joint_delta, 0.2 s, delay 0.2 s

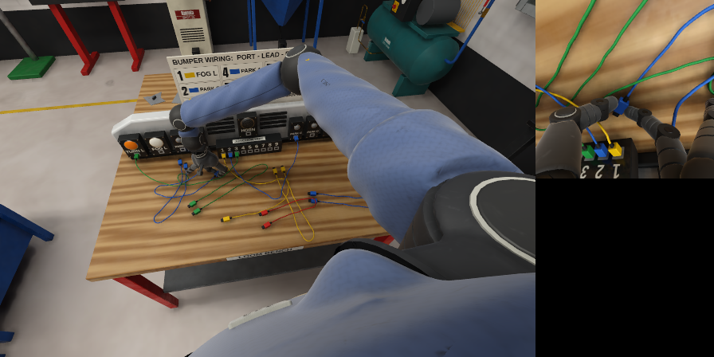R joints 78 23 -110 78 -70 -17 99, 836 -178 881, 9 -19 -98, 67 74 -8, 68, tips 0 -23 175, 15 126 155, -15 10 176. Torso joints 939. Base. Head -30 53. Camera 124 -43 1746, 52 -31 -80, -51 -86 0

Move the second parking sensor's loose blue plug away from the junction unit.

R506503504509492501505483t500512499m500506503 B500500500
